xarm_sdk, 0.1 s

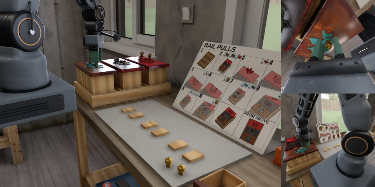R 377 145 188, 0 0 -100, -70 -72 0, 29. Base. Camera -81 -795 376, 56 76 -32, 80 -60 0
arm.set_servo_cartesian([377.2, 144.6, 187.7, 180.0, 0.2, -44.1])
arm.set_gripper_position(265)
base.move(0.0, 0.0, 0.0)

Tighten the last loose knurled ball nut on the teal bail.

arm.set_servo_cartesian([376.6, 143.9, 187.6, 180.0, 0.2, -13.1])
arm.set_gripper_position(3)
